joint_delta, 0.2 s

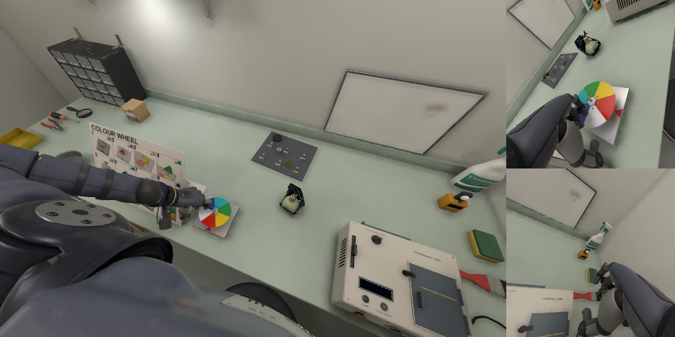R joints 118 91 -118 132 56 -75 68, 435 -394 306, 0 0 -100, 92 -38 0, 31, tips 16 15 107, 16 79 108, 7 44 74, -10 40 66, -21 39 59. L joints 32 92 -89 124 21 -15 42, 293 344 62, -6 4 -100, -82 57 7, 31, tips 16 -15 107, 16 -79 108, 6 -44 74, -10 -40 66, -21 -39 59. Torso joints 800. Head 26 52. Camera 118 33 704, 55 27 -79, 44 -90 0

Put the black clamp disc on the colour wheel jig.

R500501500500500500499501t500501501i500500500m500500500r500500500l500500500 L502521528533577480438501t500500500i499500500m500500499r500500500l500500500
